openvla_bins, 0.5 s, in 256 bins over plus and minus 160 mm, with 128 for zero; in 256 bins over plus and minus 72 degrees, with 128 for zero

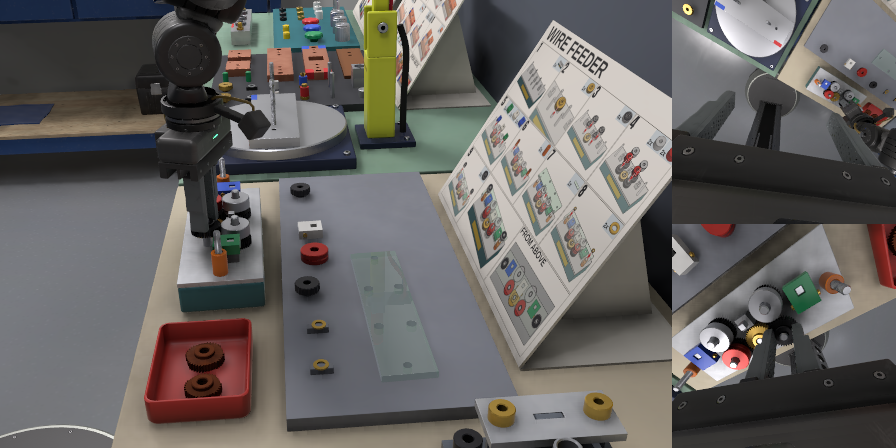R -162 -10 917, 1 88 47, -23 46 -86, 21. L -174 -470 1016, 2 88 47, 38 43 -82, 110. Camera 504, -2 -88 -47

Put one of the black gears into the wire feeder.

128 133 130 128 128 128 37 128 128 128 128 128 128 255
